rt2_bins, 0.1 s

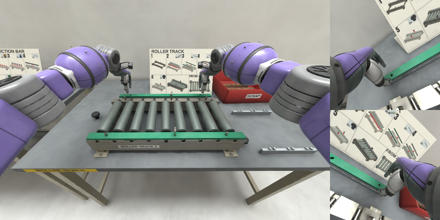R 774 -209 904, 0 0 -100, 100 1 0, 26, tips 15 18 125, 15 76 126, 6 44 74, -10 40 66. L 773 209 902, 0 0 -100, -100 -1 0, 25, tips 15 -19 124, 15 -75 125, 6 -43 74, -10 -40 66. Base. Head 0 39. Camera 202 0 1203, 78 0 -63, 0 -100 0

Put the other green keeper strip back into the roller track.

0 128 128 123 128 128 128 185 128 128 128 128 128 128 128 128 128 128 128 128 128 128 123 128 128 128 188 128 128 128 128 128 128 128 128 128 128 128 128 128 128 128 128 128
